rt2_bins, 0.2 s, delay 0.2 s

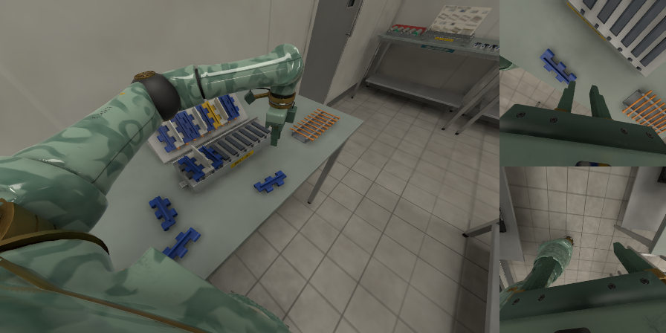R 383 -458 1100, 0 0 -100, 0 -100 0, 110. L 568 144 994, 1 0 -100, 100 9 1, 28. Base. Head 26 49. Camera 149 34 1339, 59 29 -75, 44 -90 0

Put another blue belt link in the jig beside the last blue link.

0 128 128 128 128 128 128 0 108 120 111 127 130 187 190 128 128 128 128 128
